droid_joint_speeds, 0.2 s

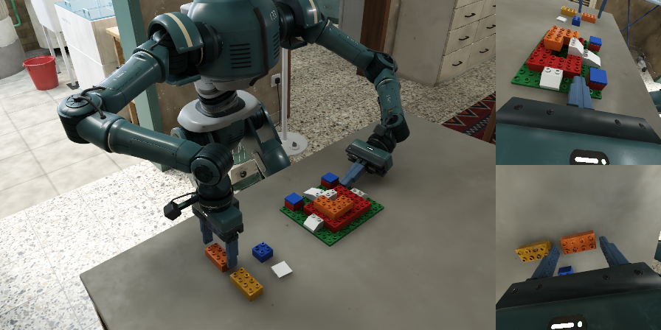R joints 72 67 -80 96 -99 85 119, 454 -392 34, 0 -3 -100, -100 1 0, 76. L joints 53 35 -75 86 -55 42 -76, 471 -11 21, -1 -91 -41, -100 1 -1, 0. Torso joints 340. Base. Camera 952 -687 626, -66 50 -56, 63 78 -4

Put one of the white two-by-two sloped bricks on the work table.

[0.19, -0.08, 0.12, 0.13, 0.08, 0.31, 0.18, 0.63, 0.00, 0.00, 0.00, -0.01, 0.00, 0.00, 0.00, 1.00, 0.000, 0.000, 0.000, 0.00]
